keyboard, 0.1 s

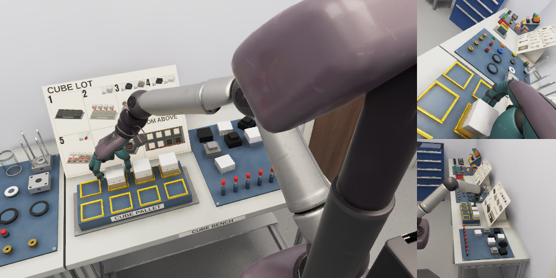R -294 712 681, -1 100 -1, -95 -2 -32, 59, tips 15 10 124, 24 83 125, 6 83 126, -10 41 62, -21 40 56. Base. Camera 1602, -1 65 76, 100 2 0

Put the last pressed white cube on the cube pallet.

> x1 ring 0 0 2
